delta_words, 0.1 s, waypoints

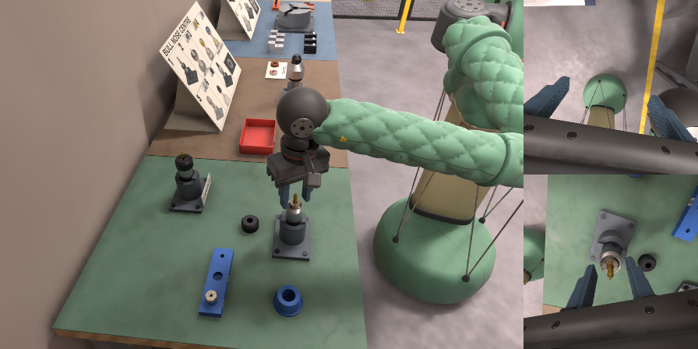R 65 539 498, 0 100 0, -91 0 -40, 40. L 678 399 404, 0 100 0, -94 0 35, 110. Camera 677, -1 69 73, 100 1 0

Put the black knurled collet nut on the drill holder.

R right 0 tipaway 0 L right 1 up 1 away 1 tipaway 0
